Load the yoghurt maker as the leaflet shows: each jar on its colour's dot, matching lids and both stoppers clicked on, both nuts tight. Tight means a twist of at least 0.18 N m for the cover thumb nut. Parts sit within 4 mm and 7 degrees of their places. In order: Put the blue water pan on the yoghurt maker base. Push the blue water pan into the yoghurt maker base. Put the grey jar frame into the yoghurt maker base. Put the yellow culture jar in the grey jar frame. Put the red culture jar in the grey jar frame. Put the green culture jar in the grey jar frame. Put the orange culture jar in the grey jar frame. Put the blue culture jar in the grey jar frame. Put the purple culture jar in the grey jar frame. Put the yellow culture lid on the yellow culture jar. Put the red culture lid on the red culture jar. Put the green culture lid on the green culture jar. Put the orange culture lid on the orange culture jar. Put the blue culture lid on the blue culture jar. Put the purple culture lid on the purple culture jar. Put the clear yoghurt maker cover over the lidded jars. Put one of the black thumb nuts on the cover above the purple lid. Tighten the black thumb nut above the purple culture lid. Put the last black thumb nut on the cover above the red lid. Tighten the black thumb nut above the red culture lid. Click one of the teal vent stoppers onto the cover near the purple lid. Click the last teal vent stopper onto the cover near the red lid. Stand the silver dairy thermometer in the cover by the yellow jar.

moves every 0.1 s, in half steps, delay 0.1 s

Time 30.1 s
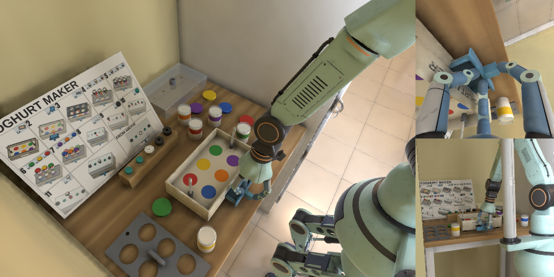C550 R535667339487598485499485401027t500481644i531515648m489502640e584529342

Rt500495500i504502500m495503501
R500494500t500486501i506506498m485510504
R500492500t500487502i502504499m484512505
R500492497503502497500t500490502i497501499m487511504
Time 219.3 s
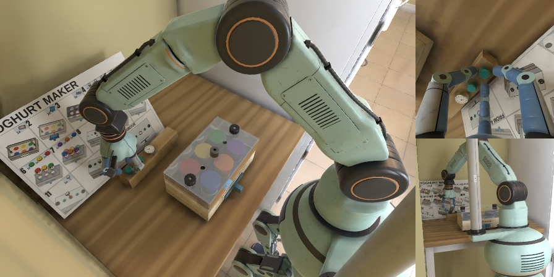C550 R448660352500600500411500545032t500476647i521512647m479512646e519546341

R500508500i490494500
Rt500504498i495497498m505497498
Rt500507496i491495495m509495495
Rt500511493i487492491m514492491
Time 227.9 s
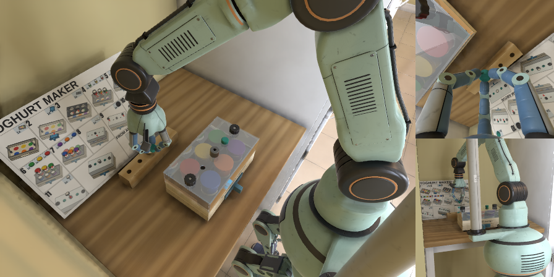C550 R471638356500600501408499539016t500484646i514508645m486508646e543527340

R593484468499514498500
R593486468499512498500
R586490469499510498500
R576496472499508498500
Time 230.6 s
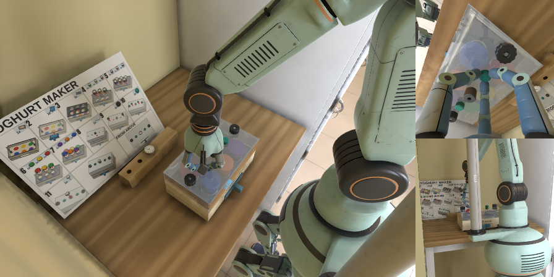C550 R503642345501600499415502552018t500484646i515509646m485508646e564518335

R500478500
R496466501t500497500i503501500m497502500
R478462514t500497500i502501500
R455464527t500493501i506503501m494503501
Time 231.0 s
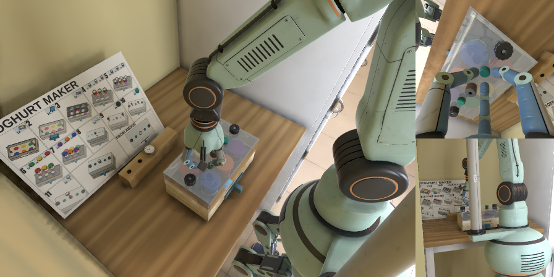C550 R503638345501600499415501552025t500480646i517510646m482510646e567517335

R432488544t500492501i507504501m493504501
R416512553
R407524558501500502500t500497500m497502500
R406526559
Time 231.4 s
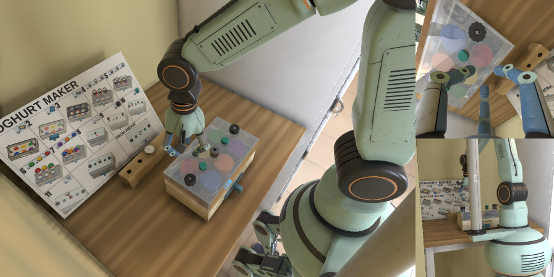C550 R490634353502600499415502552040t500472647i524514647m476514647e557521338

R410530558t500499500
R413538555
R424554546503500503500
R442568536
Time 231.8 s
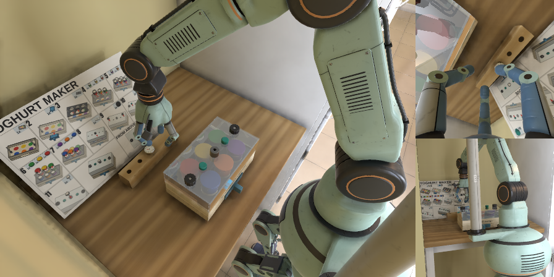C550 R470641366502600499415502552042t500471647i525515647m475515647e539531345

R466562521
R486548509
R498524501
R500508500
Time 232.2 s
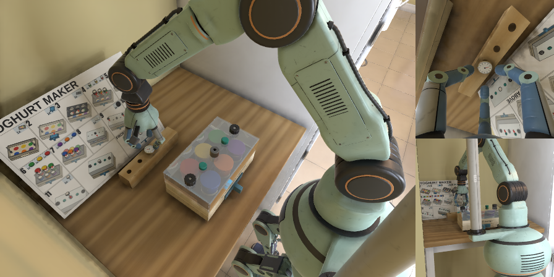C550 R461654371501600500415501552042t500471647i525515647m475515647e528540349

hold
hold
R499514498
R499528498
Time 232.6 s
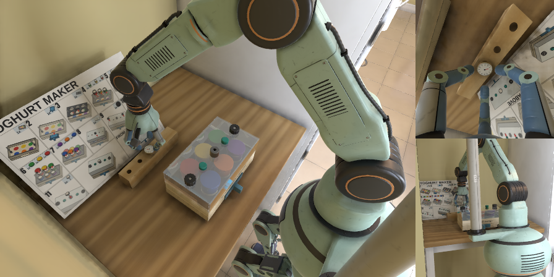C550 R461655371500600500415500552042t500471647i525515647m475515647e528540349

R499532498
R500530500t500506500i494497500m506497500
R500520500t500503500i498498499m502499499
Rt500505498i493496497m507496497
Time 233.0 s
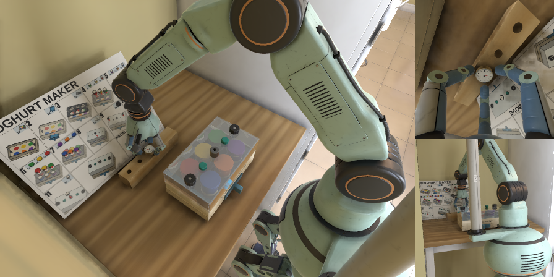C550 R461661371500600500415500552040t500472647i524514647m476514647e525543350

R500502500t500505500i495497500m504497500
Ri497499501m502498501
R500500500t500499501i501501501m499501501
Rt500503498i496498497m505498497
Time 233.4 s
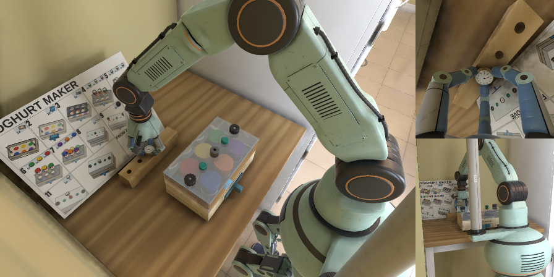C550 R461662371500600500415500552029t500477647i519511646m480511646e525544350

R500500500t500507496i491494495m510494495
R500486500t500509496i488493494m512493494
R500470500i489494495
R500454500
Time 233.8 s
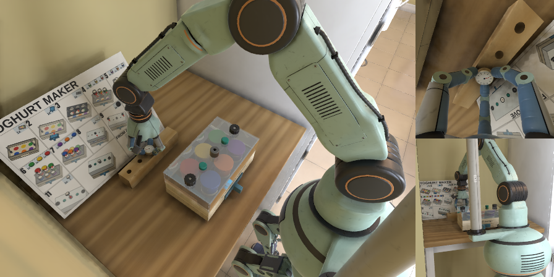C550 R461661371500600500415500552027t500478646i518510645m481511645e525543350

R502440499
R509422498
R517412496
R539416488
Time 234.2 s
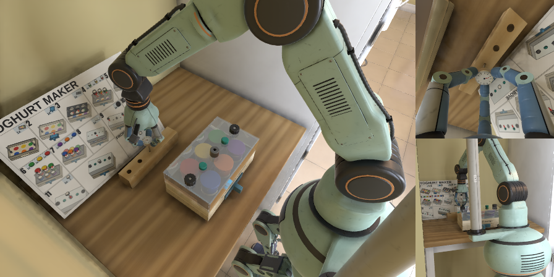C550 R462648371500600500415500552027t500478646i518510645m481511645e531537348

R563430481
R580444477
R587460473
R592466472
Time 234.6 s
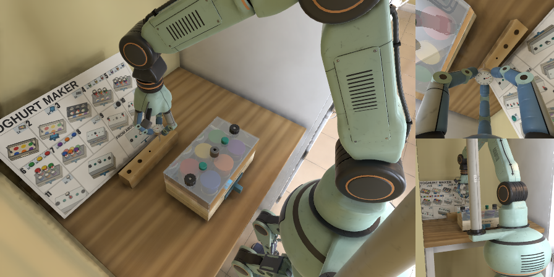C550 R474632367499600500415499552027t500478646i518510645m481511645e546526343

R592468472
R592468472
R595470472
R587474473
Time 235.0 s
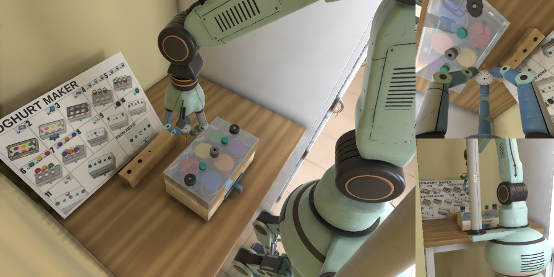C550 R491626362499600500415499552027t500478646i518510645m481511645e566518336

R577480477
R552498485
R528514492
R509514498
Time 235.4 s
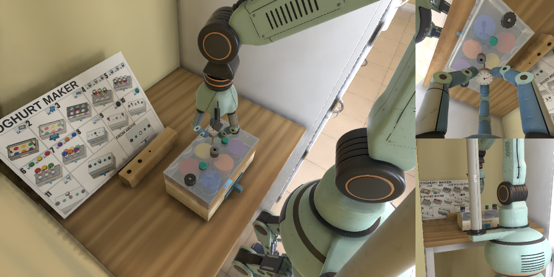C550 R510621356499600500415499552027t500478646i518510645m481510645e581515331

hold
hold
hold
R499502498
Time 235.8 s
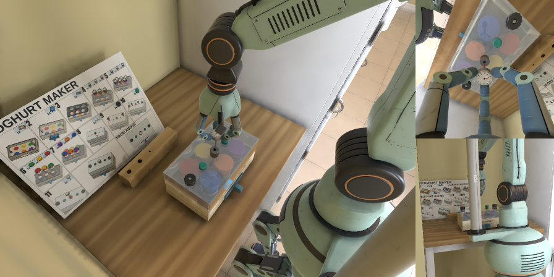C550 R511623356500600500415500552027t500478646i518510645m481510645e581515331

R499506498
R499510498
R500512500
R500510500
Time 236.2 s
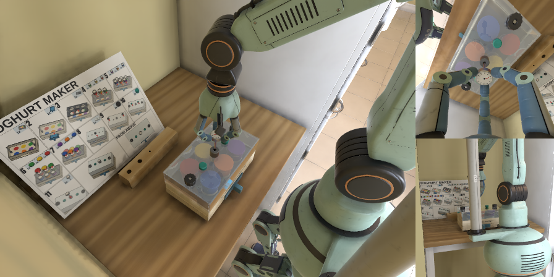C550 R511624355500600500415500552027t500478646i518510645m481510645e581515331

R500510500
R500510500
R500510500
R500508500
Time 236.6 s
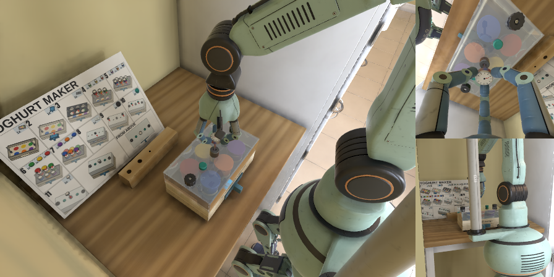C550 R511626355500600500415500552027t500478646i518510645m482510645e579515332

Ri490494495m511495495
hold
hold
R500514500
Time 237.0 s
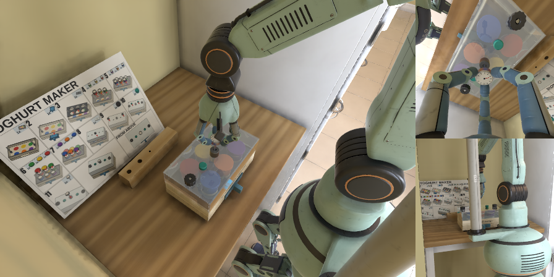C550 R511627356500600500415500552027t500478646i518510645m482511645e579515332

R499530498
R499538498
R500540500
R500532500
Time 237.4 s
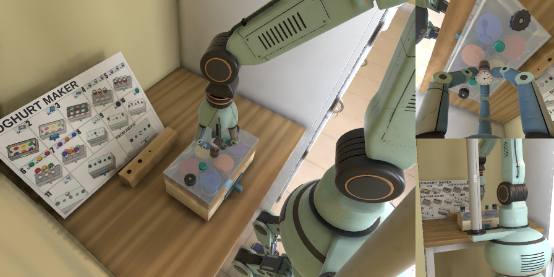C550 R511633355500600500415500552027t500478646i518510645m482511645e575516333

R500520500
R500510500
hold
hold
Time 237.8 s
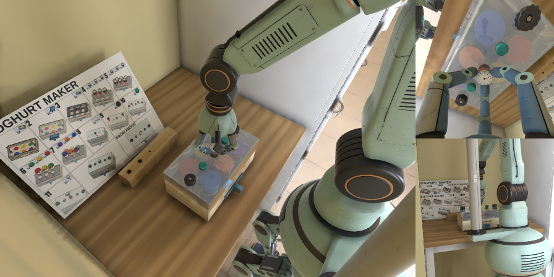C550 R511638356500600500415500552027t500478646i518510645m482511645e572516334

R499498498t500506498i492495497m508496497
Rt500502499i497498499m503499499
R499496498t500499500i501500500m499500500
R499490498t500497500i503501500m498501500
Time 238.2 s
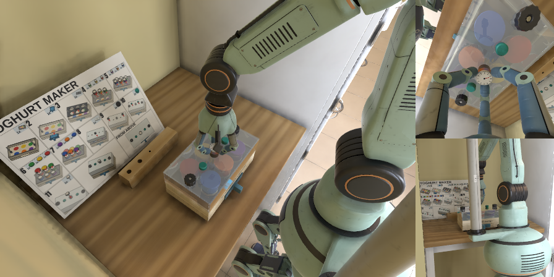C550 R511638356500600500415500552028t500477646i519510646m481511645e572516334

R500480500t500497500i503502500m497502500
R503466500
R506444498t500498500i502502500
R512426495t500494501i506504501m494503501
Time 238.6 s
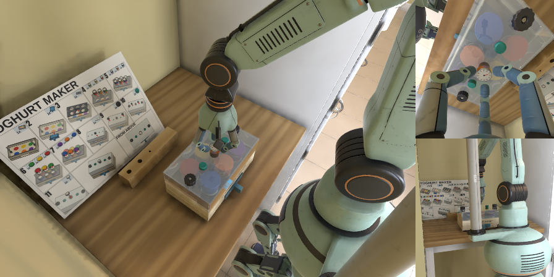C550 R511633356500600500415500552035t500474646i521512646m478513645e575516333

R522422492t500482501i517510501m484509501
R532424486t500480501i518510501m482510501
R531442487t500486500
R522464492m493504500
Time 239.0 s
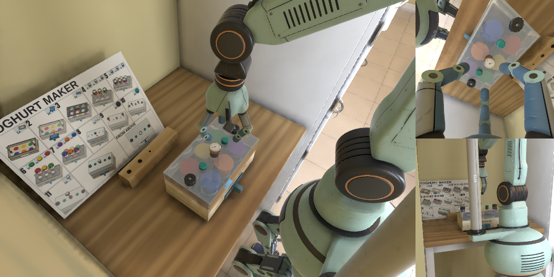C550 R515617354500600500415500552065t500458647i535520647m465520647e589514328

R510484497i503502500
hold
hold
hold
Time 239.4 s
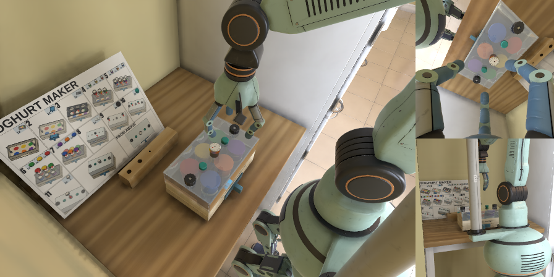C550 R518612352500600500415500552079t500452647i541524647m459524647e594515326

hold
hold
hold
hold
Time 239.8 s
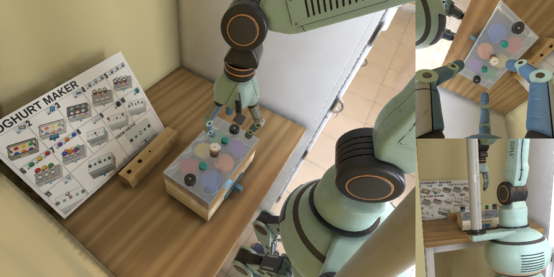C550 R518612352500600500415500552079t500452647i542524647m459524647e594515326

hold
hold
hold
hold
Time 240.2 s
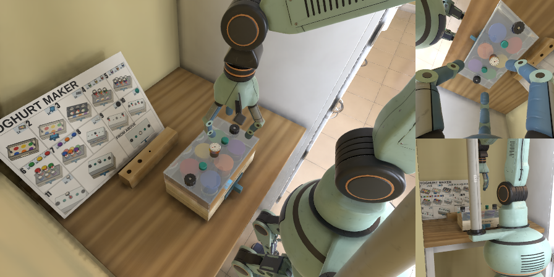C550 R518612352500600500415500552079t500452647i542524647m459524647e594515326

done
